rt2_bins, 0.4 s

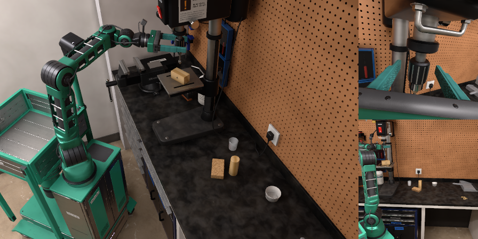R 675 399 563, 94 32 -9, 32 -95 0, 90. Camera 1186 -859 1329, -29 68 -68, 92 39 -1

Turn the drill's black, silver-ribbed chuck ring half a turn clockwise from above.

0 98 119 127 122 141 140 76
